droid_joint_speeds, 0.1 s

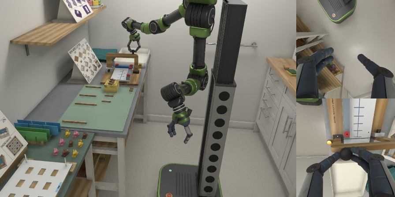R joints 40 50 40 -27 -113 -52, 533 -653 224, 10 0 -100, 99 11 10, 23, tips 0 -21 145, 12 20 147, -12 19 147. L joints 65 -17 124 -38 -98 -112, 139 489 166, 0 -6 -100, -78 62 -4, 59, tips 0 39 145, 12 -37 147, -12 -38 146. Torso joints 816. Base. Camera 201 1615 949, 8 -89 -46, -99 -10 3

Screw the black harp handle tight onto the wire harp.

[0.00, 0.00, 0.01, 0.00, 0.00, 0.00, 0.79, 0.000, -0.015, 0.001, 0.000, 0.011, 0.000, 0.000, 0.011, 0.001, 0.00, 0.00, 0.00, 0.00, 0.00, 0.00, 0.53, 0.000, 0.000, 0.000, 0.000, 0.000, 0.000, 0.000, 0.000, 0.000, 0.000, 0.000, 0.000, 0.00]
